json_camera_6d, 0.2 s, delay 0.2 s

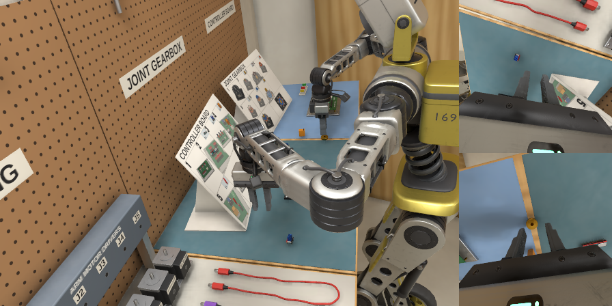R 358 -92 1382, 18 85 50, -25 53 -81, 40. L 83 134 933, 17 85 50, -95 2 30, 24. Base. Camera 728, -18 -85 -50
{"right": {"position": [0.358, -0.092, 1.382], "rotation": [0.951, -0.015, -0.307, -0.253, 0.531, -0.809], "gripper": 0.040}, "left": {"position": [0.083, 0.134, 0.933], "rotation": [-0.243, 0.533, -0.810, -0.954, 0.019, 0.299], "gripper": 0.024}, "base": [0.000, 0.000, 0.000]}

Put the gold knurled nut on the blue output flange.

{"right": {"position": [0.364, -0.079, 1.397], "rotation": [0.953, -0.019, -0.301, -0.245, 0.531, -0.811], "gripper": 0.040}, "left": {"position": [0.083, 0.134, 0.933], "rotation": [-0.243, 0.533, -0.810, -0.954, 0.020, 0.299], "gripper": 0.024}, "base": [0.000, 0.000, 0.000]}
